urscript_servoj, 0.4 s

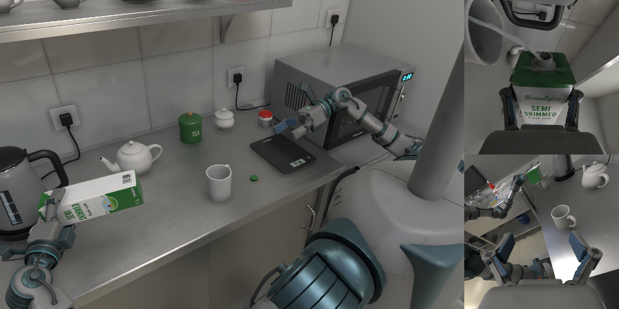R joints 20 58 -1 121 -62 65 -19, 417 -202 216, 23 92 -31, 86 -34 -37, 96. L joints 22 36 11 88 -76 54 38, 612 380 165, 78 -63 3, 6 12 99, 66. Torso joints 370. Camera -64 497 730, 57 -58 -58, -69 -72 3
servoj([0.3427, 1.0064, -0.0136, 2.1154, -1.0779, 1.1416, -0.3297]) # right
rq_move(0) # right
servoj([0.3867, 0.6322, 0.2007, 1.5337, -1.3218, 0.9382, 0.6552]) # left
rq_move(80) # left
set_torso([0.370])

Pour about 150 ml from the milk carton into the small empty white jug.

servoj([0.3413, 1.0067, -0.0123, 2.1161, -1.0775, 1.1414, -0.3300]) # right
servoj([0.3861, 0.6324, 0.2010, 1.5351, -1.3208, 0.9372, 0.6589]) # left
rq_move(106) # left
